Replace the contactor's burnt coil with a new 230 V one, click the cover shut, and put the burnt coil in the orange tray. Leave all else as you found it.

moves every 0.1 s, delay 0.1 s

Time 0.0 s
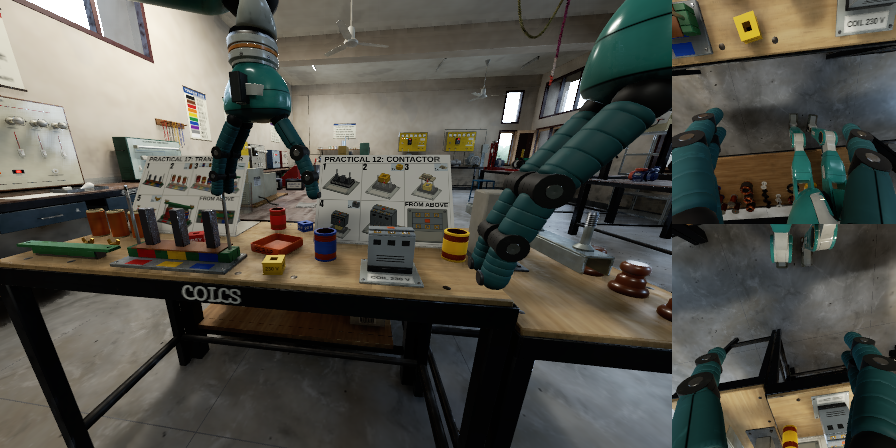C515 R542513279499600501404499527126t500425646i512574647m488574647e612463253 L475507332500600500596500472126t500575645i512426647m488426647e407449300

hold
B504500500
B514499500
B528497500
B541496500
B552495501
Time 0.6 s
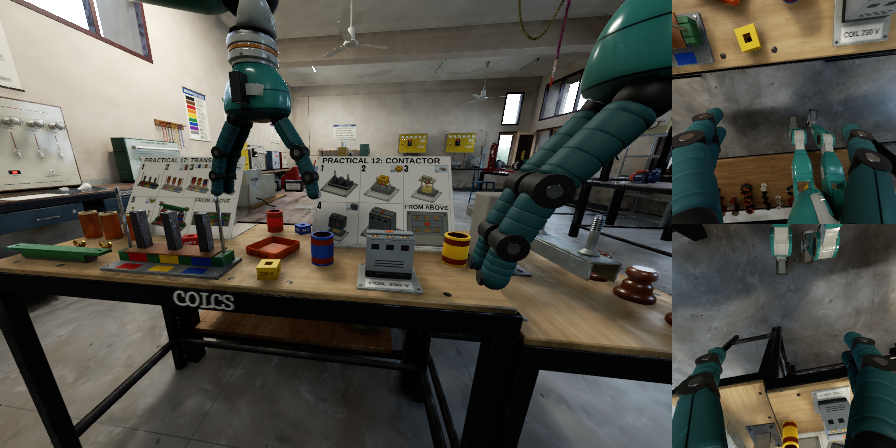C515 R542513279500600501404499527126t500425646i512574647m488574647e612463251 L475507332500600500596500472126t500575645i512426647m488426647e406449299

B558495501
B560495500
B559495500
B555495501
B547495501
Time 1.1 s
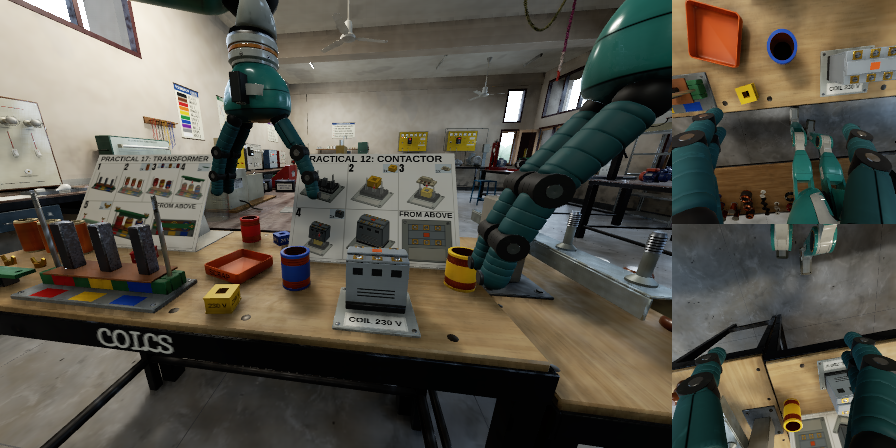C515 R542513279499600500404499527126t500425646i512574647m488574647e611463250 L475507332500600500596500472126t500575645i512426647m488426647e405449297

B537496500
B524498500
B510500500
hold
hold
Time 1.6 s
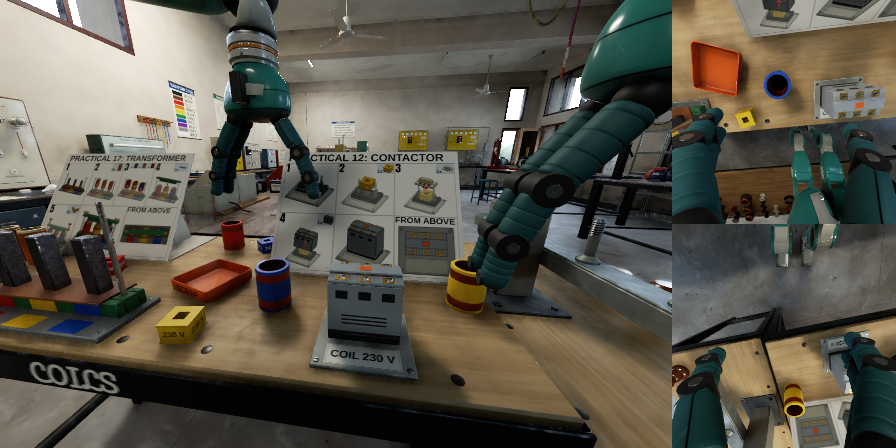C515 R542513279499600500404499527126t500425646i512574647m488574647e612463252 L475507332500600499596500472126t500575645i512426647m488426647e407449300

hold
hold
hold
hold
hold
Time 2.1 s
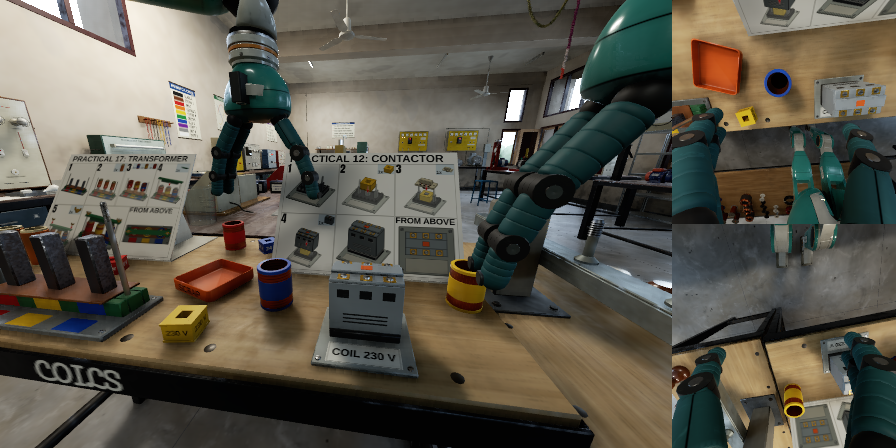C515 R542513279499600500404499527126t500425646i512574647m488574647e612463253 L475507332500600500596500472126t500575645i512426647m488426647e407449300

hold
hold
R497501504500496500500 L499502500500495500500t500499500i500501500m500501500
R494502509500491500500t500501500 L498504500500490500500
R491503513500486500500t500505502i500496501m500496501 L496506500500486500500t500494502i500504502m500504502
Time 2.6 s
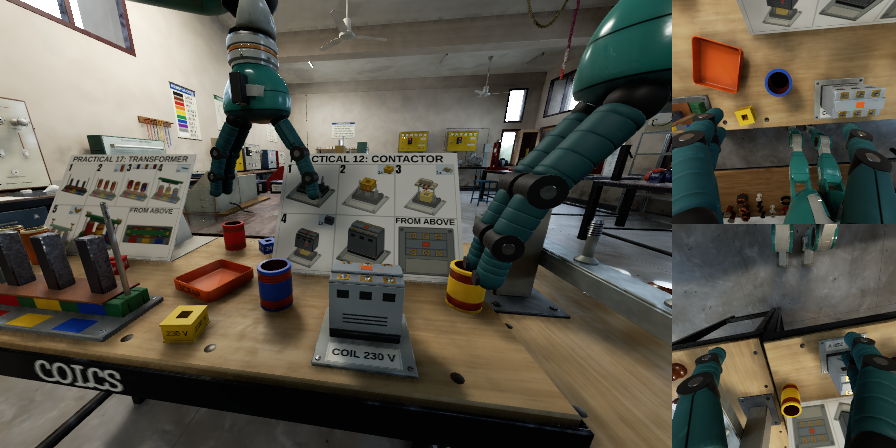C515 R541513281499600501403499523126t500425646i512574647m488574647e612463253 L474508332500600500597500477126t500575646i512427647m488427647e406449300

R490503516500483500500t500503500i500497500m500497500 L496507500500483500500t500497500i500503500m500503500
R489503517500482500500t500508503i500494502m500494502 L496508500500481500500t500493502i500505502m500505502
R489503517500482500500t500501499i500499499m500499499 L495508500500481500500t500499499i500501499m500501499
R489503517500482500500t500504501i500497501m500497501 L495507500500481500500t500497501i500502501m500502501
R489503517500482500500t500511502i500491502m500491502 L496507500500481500500t500489503i500509502m500509502
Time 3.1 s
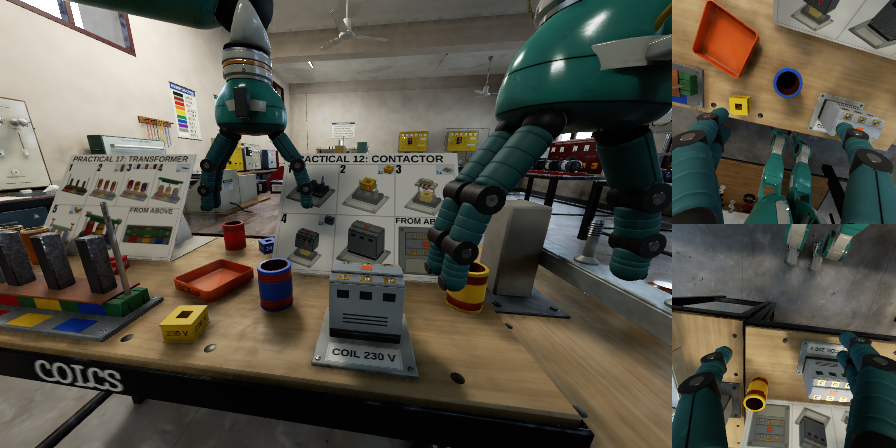C515 R536515289499600500400499491120t500431647i512569648m488569648e605466259 L472512332500600500600500510121t500569647i512431648m488431648e405450300

R489504517500482500500t500500499i500499500m500499500 L496508499500481500500t500499500i500500499m500500499
R489504517500482500500t500507501i500494501m500494501 L495508499500481500500t500492501i500506501m500506501
R488503517501482500500t500495497i500503498m500503498 L495507500500481500500t500505497i500497498m500497498
R488503517501482500500t500503500i500499500m500499500 L496507500500481500500t500498500i500502500m500502500
R489504517500482500500t500496498i500502498m500502498 L496507500500481500500t500487501i500510501m500510501e497498498
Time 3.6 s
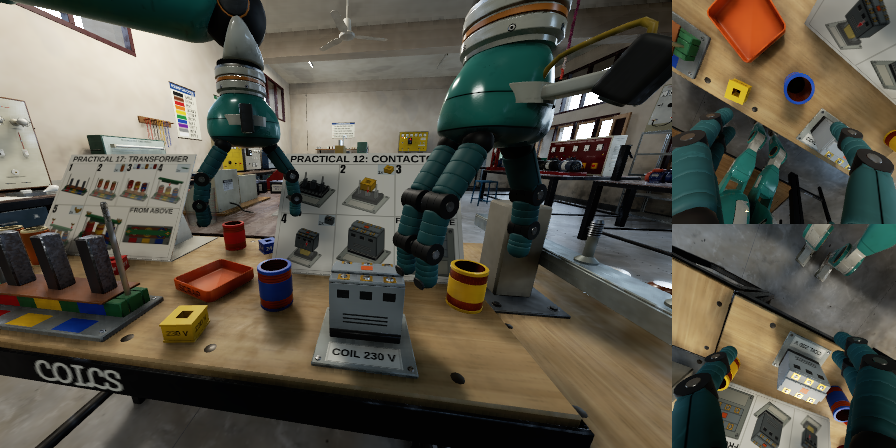C515 R529517298500600500409500458111t500436647i512564648m488564648e597468265 L470516332500600500590500545111t500563647i512435648m488435648e403451299

R489504517500482500500t500504500i500498500m500498500 L496508500500481500500t500500499i500498499m500498499
R489503517500482500500t500498499i500501499m500501499 L496507500500481500500t500496499i500502500m500502500
R489503517501482500500t500504500i500499500m500499500 L495508499500482500500t500508497i500497498m500497498
R489503518501482500500t500510501i500494501m500494501 L495508499500482500500t500499500i500501500m500501500
R488503517500481500500t500500499i500501500m500501500 L496508500500481500500t500503499i500499499m500499499
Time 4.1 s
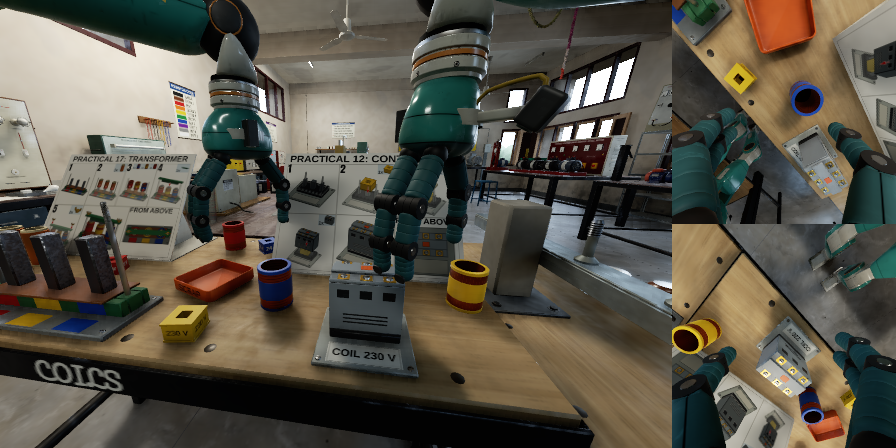C515 R523519308500600500429500430108t500438646i512564647m488564647e588469270 L467520331500600500568500573105t500560646i512439648m488439648e401452298

R488503517500481500500t500505500i500496500m500496500 L496507500500481500500i500500499m500500499
R489504517500482500500t500496499i500500499m500500499 L496507500500481500500t500501499i500501499m500501499
R489504517501482500500t500502500i500498500m500498500 L496507500500481500500t500497500i500501500m500501500
R489503517501482500500t500512501i500491501m500491501 L496508500500481500500t500490501i500505501m500505501
R489503517500482500500t500501500i500499500m500499500 L495508500500481500500t500498500i500502500m500502500
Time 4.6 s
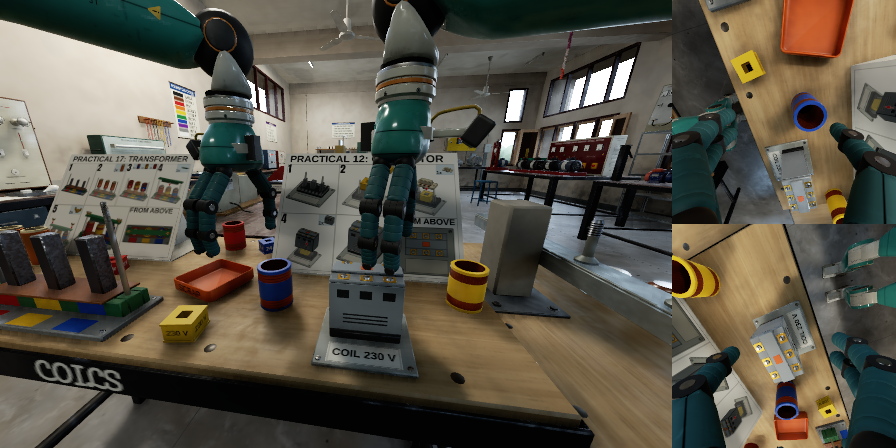C515 R517520317500600500457500410101t500442646i512560647m488560647e579469274 L465524331500600500538500593104t500560646i512439647m488439647e400453297

R489503517500482500500t500506500i500495500m500495500 L495507500500482500500t500493501i500508501m500508501
R489503516500484500500t500495499i500502499m500502499e482496504 L497506499500486500500t500502500i500501500m500501500
R491504514501486500500t500504500i500496500m500496500 L498504499500490500500t500492500i500507500m500507500e499497499
R494508509501490500500t500494499i500503499m500503499 L499502500500495500500t500505499i500497499m500497499
R497510504500495500500 Li500497499m500497499
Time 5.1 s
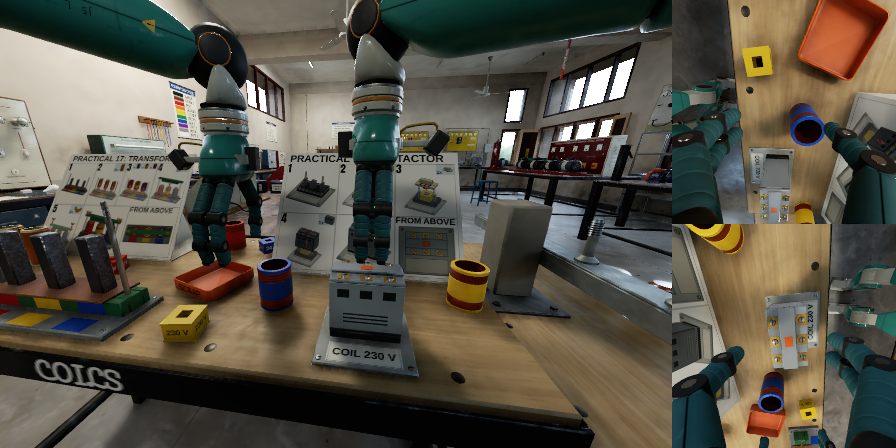C515 R511522325500600500486500401091t500447646i512555648m488555648e568468277 L463527331500600500512500599089t500552646i512446647m488446647e398453297

R499508501t500494499
hold
hold
hold
R500503498t500505500i500495500m500495500
R499507496501500501500t500508500i500491500m500491500
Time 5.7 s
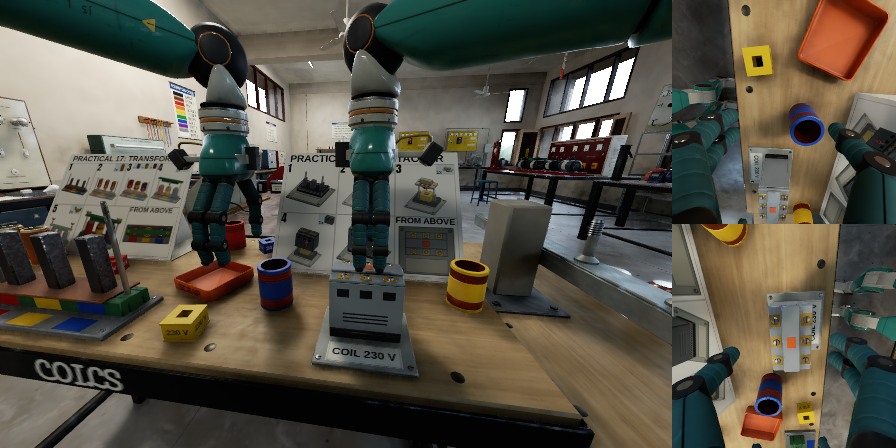C515 R510525326500600500488500401100t500441645i512558647m488558647e567470277 L463527331500600500512500599100t500559646i512442647m488442647e398453297

R498513495t500506500i500495500m500495500
R498518495t500502500i500495500m500495500
R498523497i500496500m500496500
R499527499t500504500i500492500m500492500
R500524500t500510500i500488500m500488500
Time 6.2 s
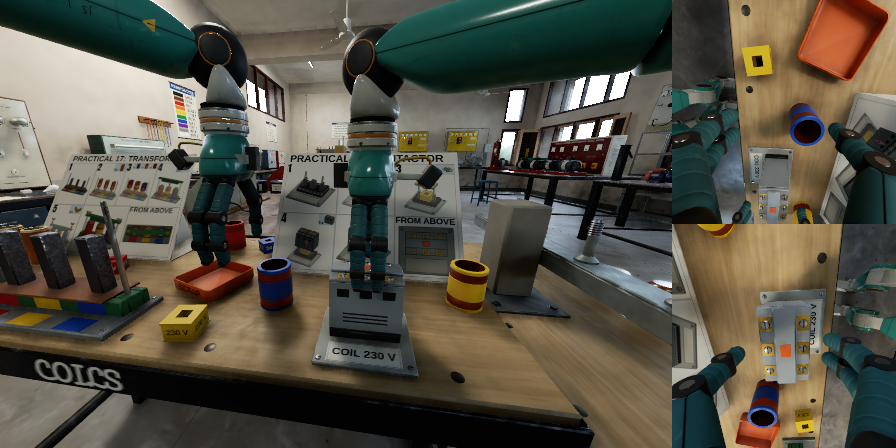C515 R510533324500600501488500401085t500447646i512550647m488550647e568474276 L463527331500600500512500599100t500559646i512442647m488442647e398453297

R501517500t500511500i500488500m500488500
R500509500t500509500i500488500m500488500
Rt500506500i500495500m500495500
Rt500507500i500500499m500499500
Rt500508500i500501500m500501500
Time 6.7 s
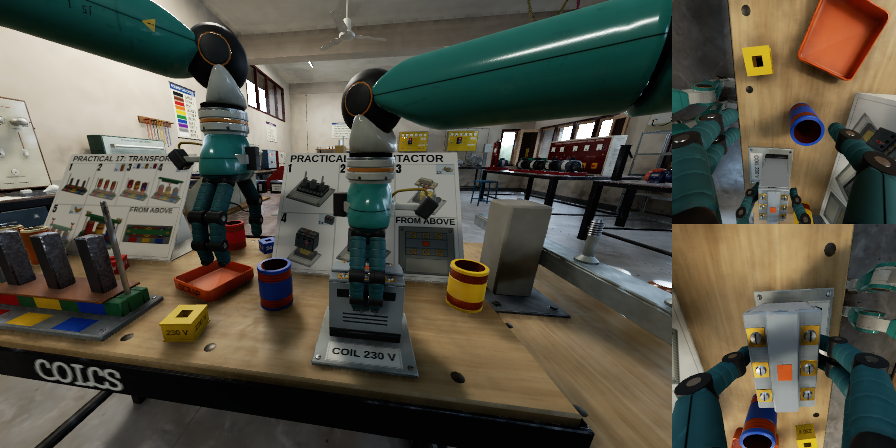C515 R510541323499600500488500401060t500459646i512536647m488536647e568479276 L463527331500600500512500599100t500559646i512442647m488442647e398453297

Rt500502500i500497500m500497500
Rt500511497i500488498m500488498
Rt500523493i500477495m500477495
Rt500531489i500472493m500472493
Ri500474493m500474493
Rt500532488i500472492m500471492
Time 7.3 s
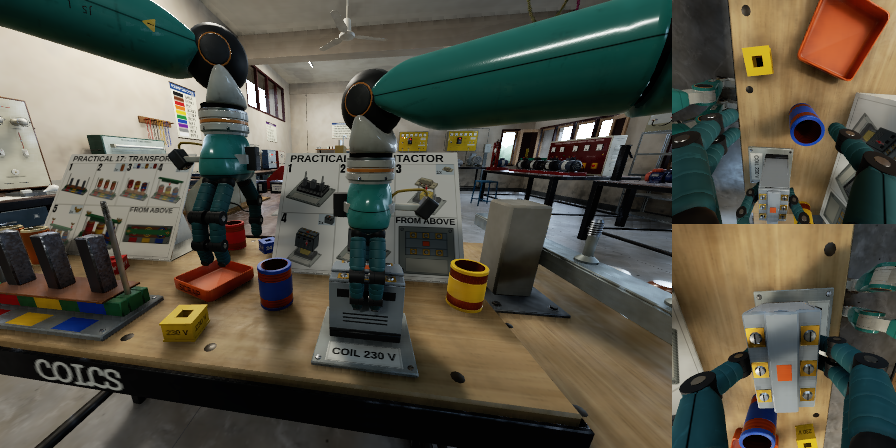C515 R510541323499600500488500401052t500466645i512535646m488535646e568479276 L463527331500600500512500599100t500559646i512442647m488442647e398453297

hold
Rt500532489
R500499501
R500495501
R500490501
R500479501
R501473500
R500464499e501478501
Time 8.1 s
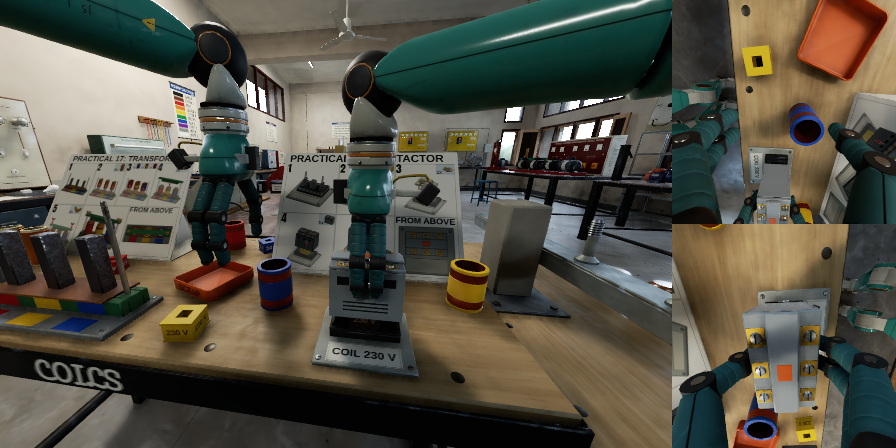C515 R510535324499600501488500401051t500466645i512535646m488534646e568477276 L463527331500600500512500599100t500559646i512442647m488442647e398453297

R501459499e501475501 L501499500t500499500i500501500m500501500
R505464498e504479499 L505492499
R512475496 L512487497t500495500i500504500m500504500
R527486492 L528489495t500495500i500505500m500505500
R542497486 L542497492t500492500i500509500m500509500
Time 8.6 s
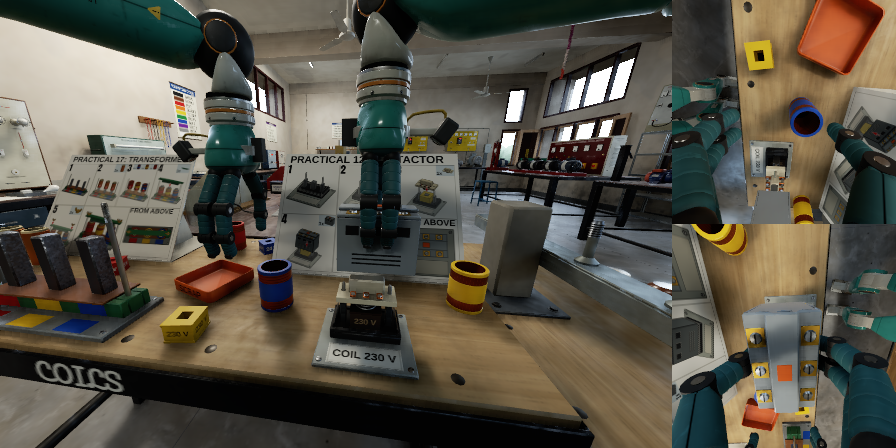C515 R514518322500600501489501401051t500466645i512535646m488534646e571467276 L467524331500600500512500599095t500556646i512445646m488445646e400452297

R551501484 L550499491t500491500i500505500m500505500
R552500484 L551499491t500492500i500508500m500508500
R551500483 L550500491t500494500i500511500m500511500
R549500484e540498476 L550500491t500495500i500512500m500512500
R540500487e531496479 L547500491t500494500i500511500m500511500
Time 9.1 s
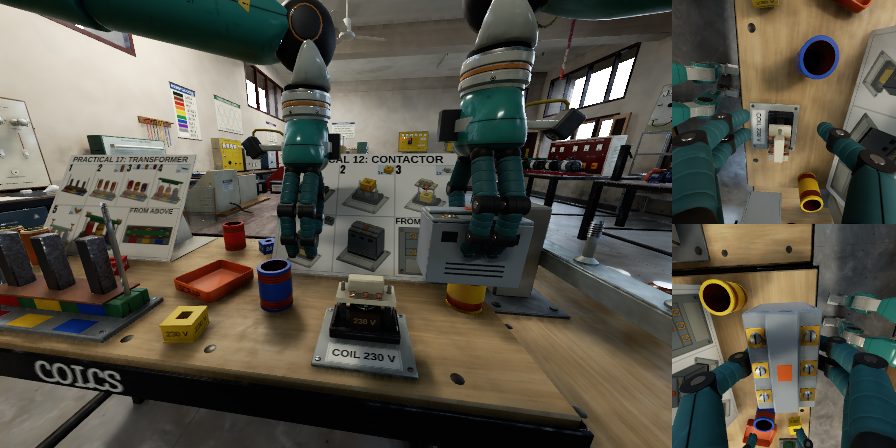C515 R541518314499600501488501401051t500466645i512535646m488534646e595468266 L494523326500600500512500599071t500545646i512457646m488457646e420454306

R528500491499500500500 L541501492t500494500i500505500m500505500
R514499495 L527505495t500492500i500505500m500505500
L513510498t500496500
L504508500t500495500
L501503500t500494499i500505500m500505500
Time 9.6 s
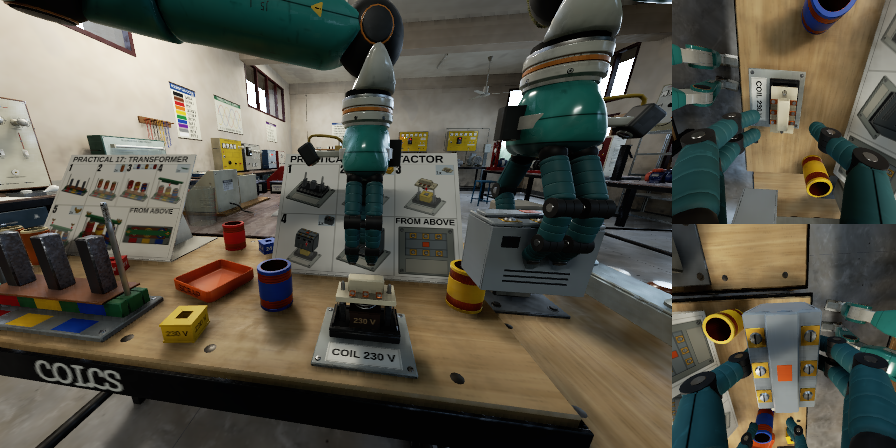C515 R551518311499600500488500401051t500466645i512535646m488534646e606467259 L510526323500600500512500599054t500537646i512466647m488466647e437456309

Lt500498500i500501500m500501500
hold
L500501500t500500501i500501500m500501500
L501508500t500495499i500504499m500504499
L503516499500501500500t500496500i500503500m500503500
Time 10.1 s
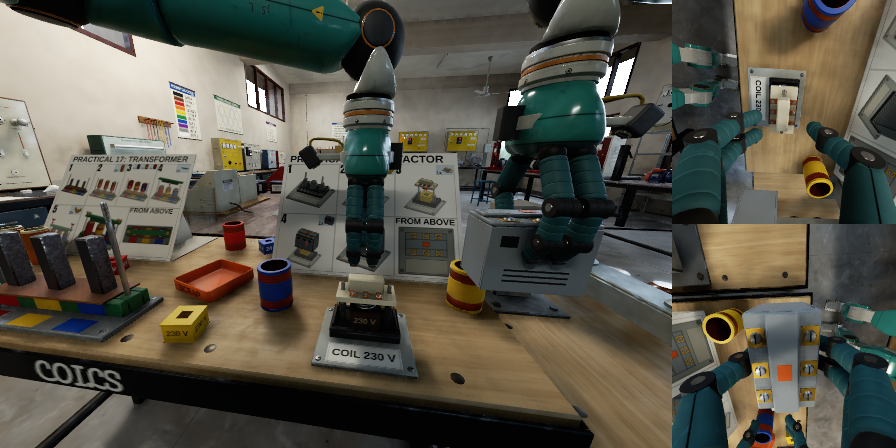C515 R551518311500600500488500401051t500466645i512535646m488534646e605467259 L510527323500600500512500599048t500534646i512468647m488468647e437456309

L503521499501502500500t500493498i500505499m500505499
L503522499t500485496i500511498m500511498
L501518499t500494500i500506500m500506500
L501512500t500491501i500510501m500510501
L500506500t500493502i500509501m500509501
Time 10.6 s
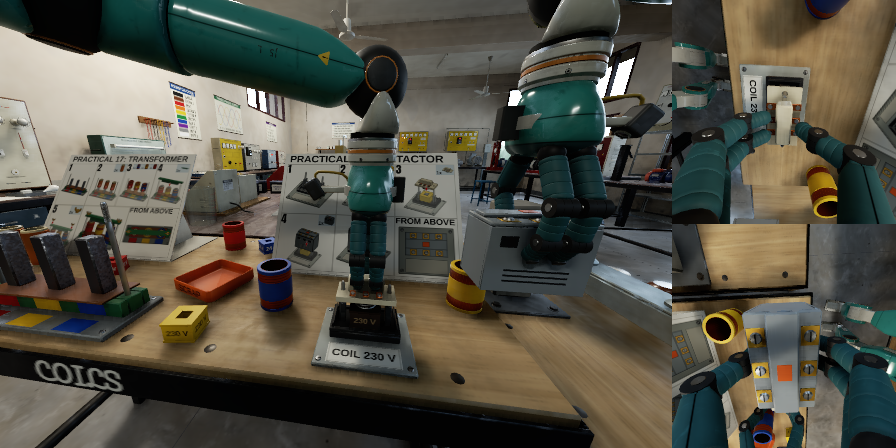C515 R551518311500600500488500401051t500466645i512535646m488534646e605467259 L511537323500600501514499599026t500521644i512478645m488478645e439462310

Lt500497500i500502500m500502500
Lt500487495i500510496m500510496
Lt500477488i500518492m500518492
Lt500472484i500524490m500524490
hold
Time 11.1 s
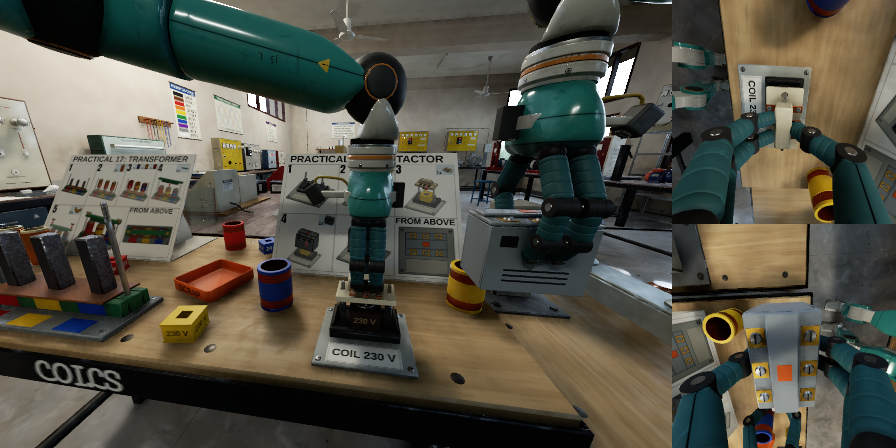C515 R551518311500600500488500401051t500466645i512535646m488534646e605467259 L511538323500600501514499599013t500514644i512484645m488484645e439463310

hold
L500489500e499491499
L500478500e498485499
L500472500e498484498
L500473503e499487498
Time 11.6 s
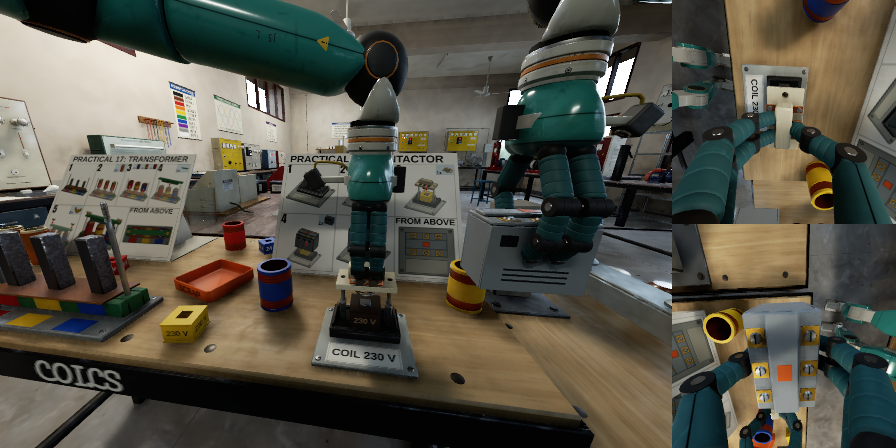C515 R551518311500600500488500401051t500466645i512535646m488534646e605467259 L511532323500600501513499599012t500514643i512485646m488485646e439459310

L503480515e504492499
L505493528e510501501
L506503541e517508501
L507509546
L505523535
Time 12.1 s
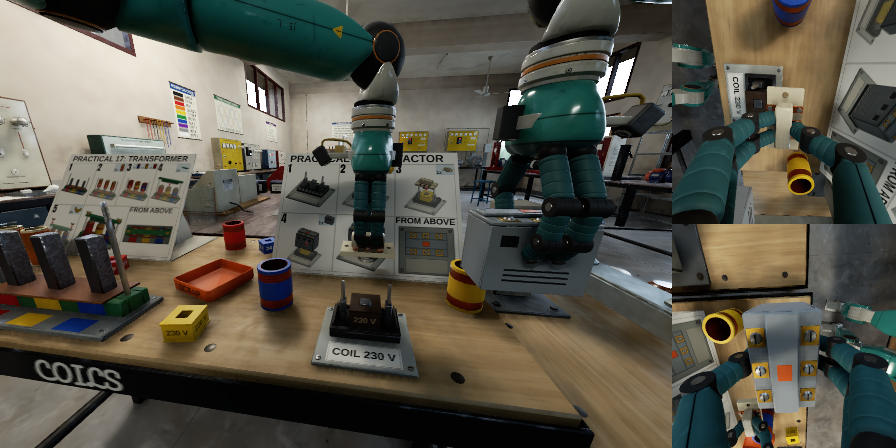C515 R551518311500600501488500401051t500466645i512535646m488534646e605467259 L513526337500600500513500599012t500514643i512485646m488485646e442457310

L503537521
L502537510
L501528503
L500515500
hold
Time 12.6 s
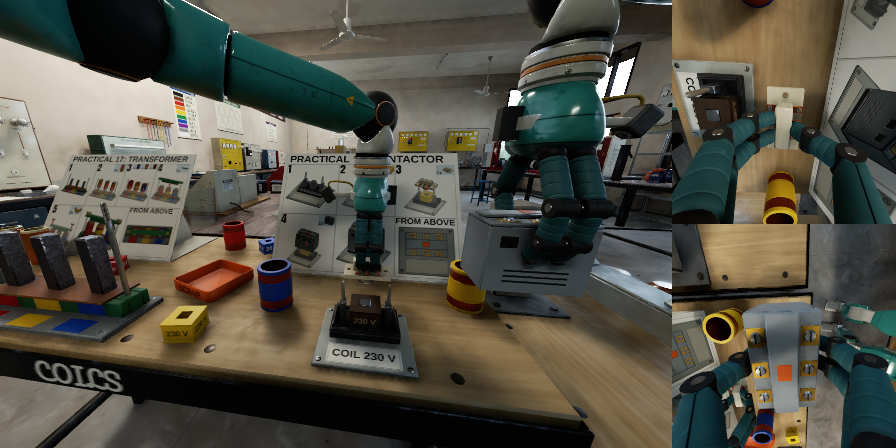C515 R551518311500600500488500401051t500466645i512535646m488534646e605467259 L514542345500600500514500599012t500514643i512485646m488485646e450468310

hold
hold
L499510500498499501500
L499520500495499501500t500475486i500523489m500523489
L500520500
L501513500498500500500t500480490i500518492m500517492
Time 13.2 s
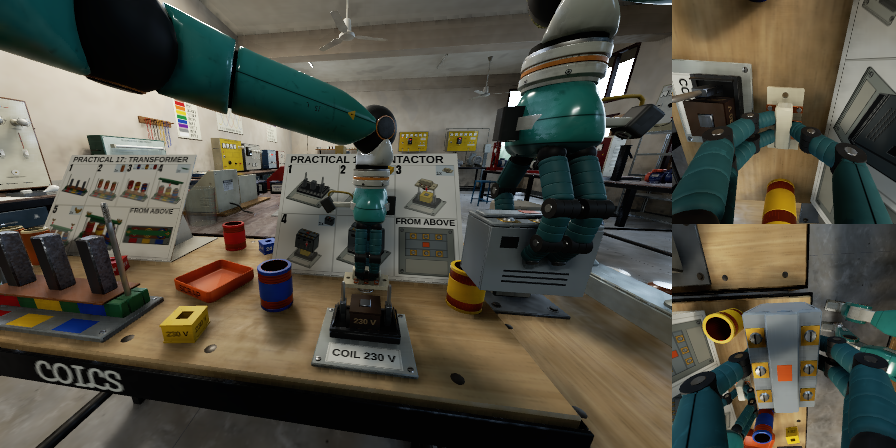C515 R551518311500600500488500401051t500466645i512535646m488534646e605467259 L514547345499600497513503599012t500514643i512485646m488485646e452471310

L500506500t500493497i500506498m500506498
Lt500501500i500499500m500499500
Lt500502500i500498500m500498500
Lt500503500i500497500m500497500
L500500500t500503500i500496500m500496500
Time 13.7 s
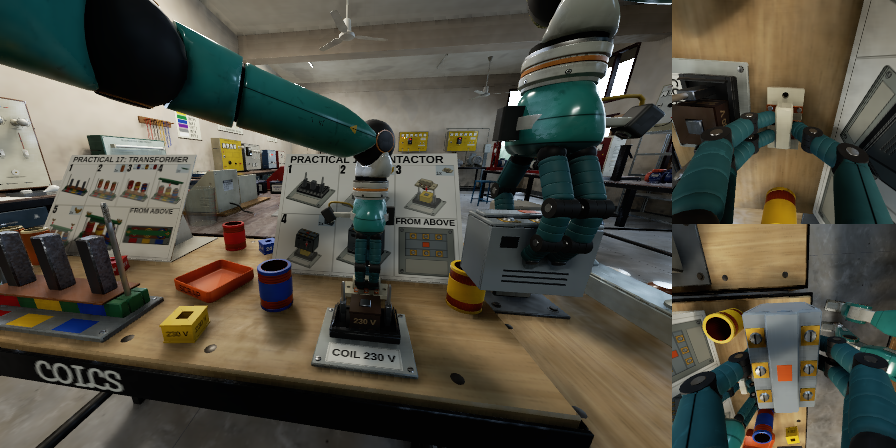C515 R551518311500600500488500401051t500466645i512535646m488534646e605467259 L514550345499600495513505599016t500516644i512483646m488483646e453474309

Lt500513501i500488501m500488501
hold
Lt500510501
Li500496500m500496500
L500500500
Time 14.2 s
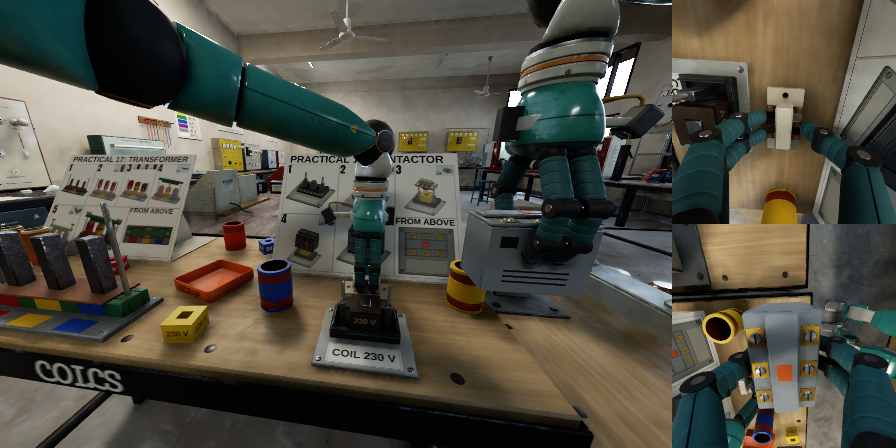C515 R551518311500600500488500401051t500466645i512535646m488534646e605467259 L514550345499600495513505599040t500529645i512472647m488472647e453474309

hold
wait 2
L500488500
L500475500t500501500
L500462499
L499458495t500505500i500496500m500496500
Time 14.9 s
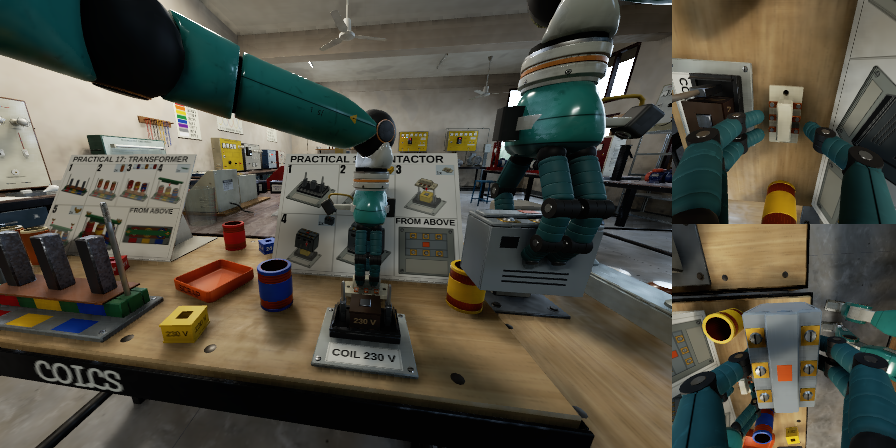C515 R551518311500600500488500401051t500466645i512535646m488534646e605467259 L514545345499600496513505599043t500530645i512470647m488470647e452471309

L498464484501500500500t500506500i500494500m500494500
L496476470502501500500t500504500i500496500m500496500
L494490460502501500500t500510500i500490500m500490500
L493500457502500499500t500504500i500496500m500496500
L495516465502500499500t500507500i500492500m500492500
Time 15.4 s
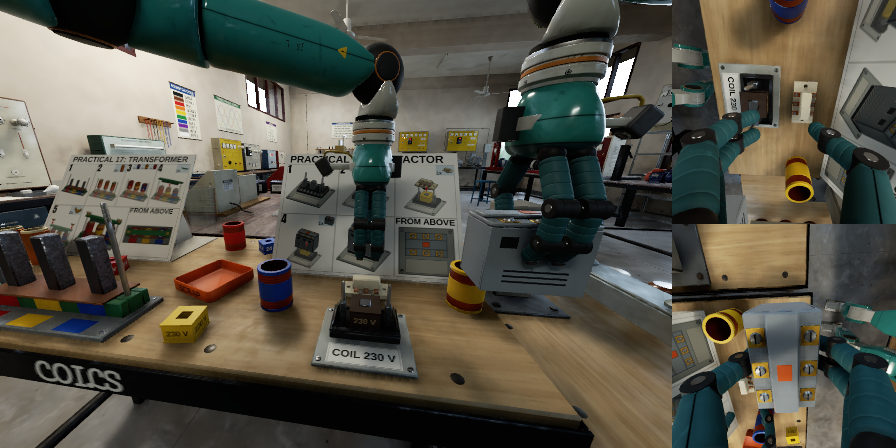C515 R551518311499600500488500401051t500466645i512535646m488534646e605467259 L513529334499600499514502599056t500537645i512464647m488464647e443460310

L497529478t500502500i500498500m500498500
L499537490e502515501
L500537497t500495500i500505500m500505500
L500528500t500488500i500512500m500512500
L499519500t500488500i500512500m500512500
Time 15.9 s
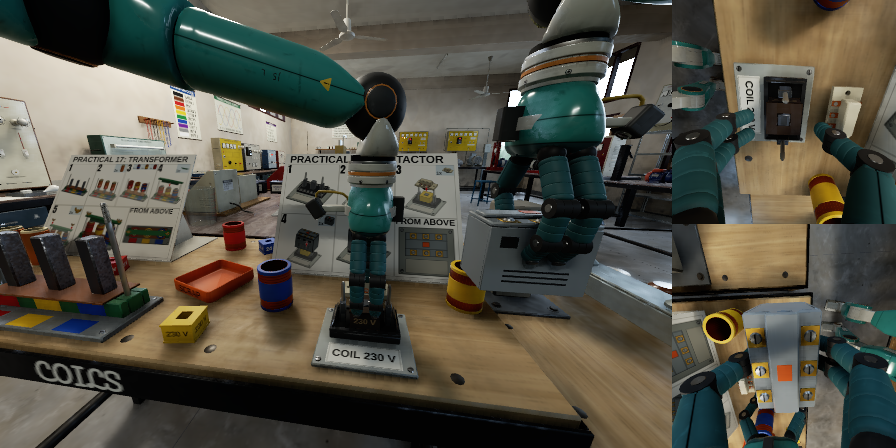C515 R551518311500600500488500401051t500466645i512535646m488534646e605467259 L511544323500600500513500599065t500542645i512460647m488460647e440465310

L500508500t500488500i500512500m500512500
L500503500t500492499i500506499m500506499
Lt500482494i500514496m500514496
Lt500471488i500522492m500522492
Lt500469486i500525491m500525491
Lt500468486i500526491m500526491
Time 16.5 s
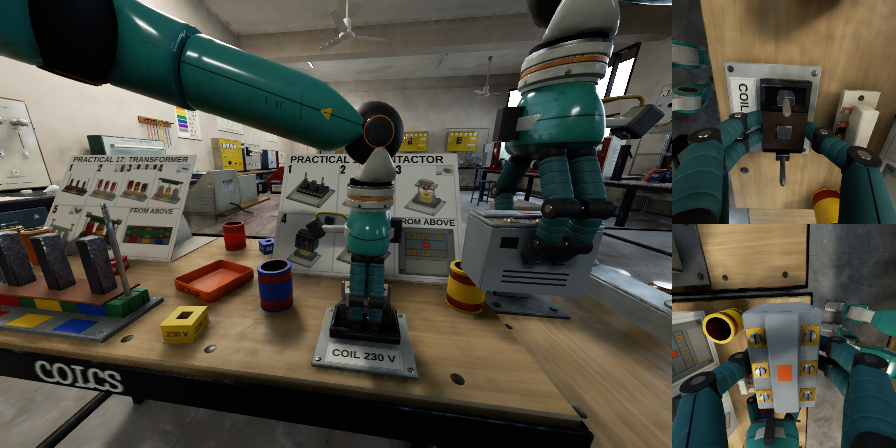C515 R551518311500600500488500401051t500466645i512535646m488534646e605467259 L511549323500600500514500599039t500528645i512472646m488473646e440468310

Lt500469487
hold
hold
L500489500
L500477500
L500470500
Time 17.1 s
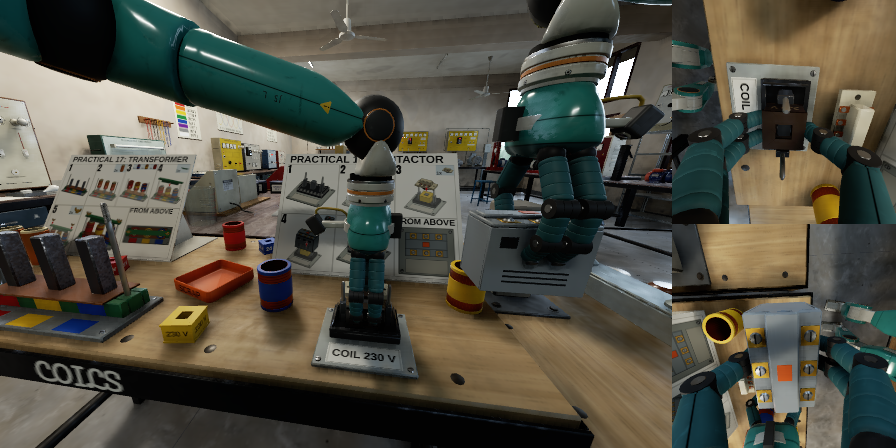C515 R551518311500600500488500401051t500466645i512535646m488534646e605467259 L511546323500600500514500599038t500527644i512473646m488473646e440468310

L500469499
L500471500
L500477500
L500487500
hold
